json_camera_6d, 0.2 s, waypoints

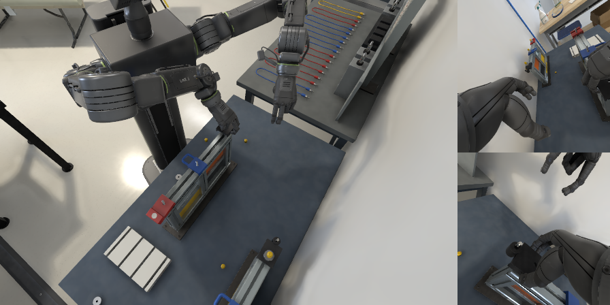R -7 -91 843, -3 51 86, 83 50 -27, 45, tips 13 10 105, 20 67 105, 5 67 105, -9 36 47, -18 35 43. L 144 -127 746, -2 51 86, 8 -86 51, 62, tips 13 -2 104, 20 -76 105, 5 -77 105, -8 -34 56, -18 -33 50. Base. Camera 965, 2 -51 -86
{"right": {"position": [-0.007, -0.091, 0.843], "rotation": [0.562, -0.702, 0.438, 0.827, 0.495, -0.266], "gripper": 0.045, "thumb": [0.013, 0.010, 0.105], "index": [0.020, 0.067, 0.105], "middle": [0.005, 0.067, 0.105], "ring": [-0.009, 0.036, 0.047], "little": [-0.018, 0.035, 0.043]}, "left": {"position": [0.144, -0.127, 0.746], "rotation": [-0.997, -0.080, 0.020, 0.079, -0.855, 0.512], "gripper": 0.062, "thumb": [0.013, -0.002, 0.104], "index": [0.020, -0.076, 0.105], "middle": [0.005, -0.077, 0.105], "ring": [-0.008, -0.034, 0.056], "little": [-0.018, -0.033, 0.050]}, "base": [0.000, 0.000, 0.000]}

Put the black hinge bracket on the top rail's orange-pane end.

{"right": {"position": [-0.007, -0.089, 0.845], "rotation": [0.562, -0.702, 0.438, 0.827, 0.495, -0.267], "gripper": 0.030, "thumb": [0.014, 0.023, 0.103], "index": [0.020, 0.060, 0.104], "middle": [0.005, 0.063, 0.104], "ring": [-0.009, 0.037, 0.046], "little": [-0.018, 0.035, 0.043]}, "left": {"position": [0.144, -0.127, 0.746], "rotation": [-0.997, -0.080, 0.021, 0.079, -0.856, 0.511], "gripper": 0.062, "thumb": [0.013, -0.002, 0.104], "index": [0.020, -0.076, 0.105], "middle": [0.005, -0.077, 0.105], "ring": [-0.008, -0.033, 0.056], "little": [-0.018, -0.033, 0.050]}, "base": [0.000, 0.000, 0.000]}
